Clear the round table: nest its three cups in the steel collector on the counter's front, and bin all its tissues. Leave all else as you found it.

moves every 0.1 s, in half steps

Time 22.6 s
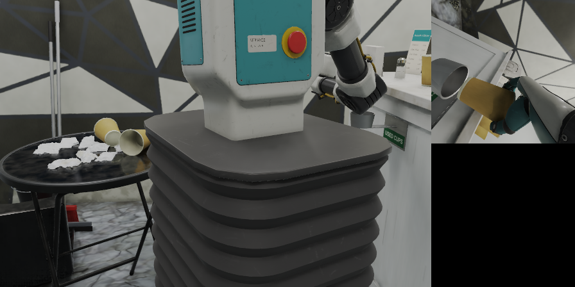C517 R637546603596526503496500600072t515503624i524589625m506591625r490542558l478541553e593538498

R492540498
R494548499
R495550497
R497546496
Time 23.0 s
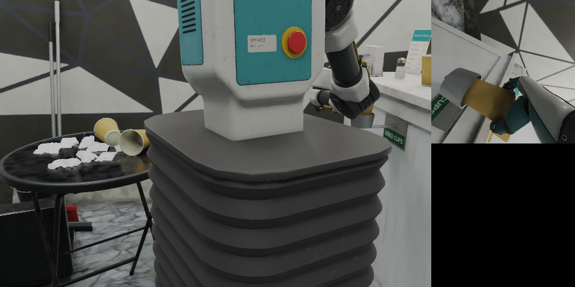C517 R636558603597526503497500600072t515503624i524589625m506591625r490542558l478541553e589541498

R497536496t501505501i499497500
R499522497t500502500i500499500m500499500
R499512497t500499500i500501500m500501500
Rt500497500i500503500m500504500
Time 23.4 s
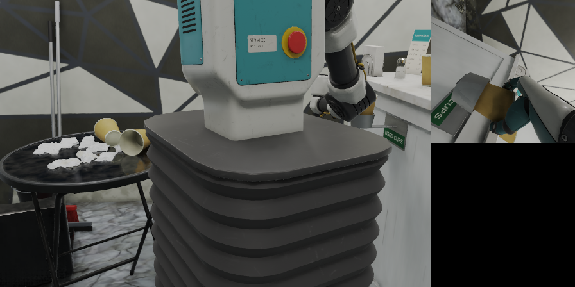C517 R636563603597526503497500600074t515501624i524590625m506592625r490542558l478541553e587542498

Rt500495500i500505500m500506500
Rt500487499i500513500m500514500r500498503l500499502
Rt500489499i500510500m500510500r500498504l500498503
Rt500494499r500499503l500499502
